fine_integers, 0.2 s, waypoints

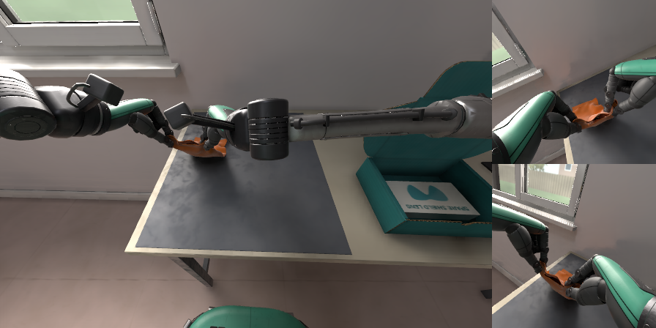R 493 115 128, 17 47 -87, 93 21 29, 0, tips 16 39 126, 26 49 125, 8 49 127, -10 43 56, -22 42 51. L 489 203 138, 16 -31 -94, -98 1 -18, 0, tips 14 -40 126, 16 -53 126, 7 -45 62, -10 -43 56, -22 -42 51. Base. Head 3 34. Camera 192 5 392, 67 5 -74, 6 -100 -1
49290,11479,12826,-17344,-23213,-7336,0,1616,3907,12557,2580,4945,12548,772,4896,12667,-1009,4263,5567,-2166,4155,5112,48925,20312,13787,20815,-21551,5243,0,1450,-3971,12611,1635,-5322,12611,659,-4519,6241,-998,-4303,5576,-2189,-4188,5091,0,0,0,583,5939

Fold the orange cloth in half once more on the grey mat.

50242,11393,14659,-17569,-22826,-7252,0,1781,6713,11378,2012,3686,11992,442,3582,11899,-1062,4229,5578,-2117,4138,5147,49801,20245,15531,20970,-21451,5306,0,1647,-5831,12016,1921,-3673,11994,662,-4442,6305,-1010,-4329,5567,-2150,-4189,5083,3,0,0,600,5935
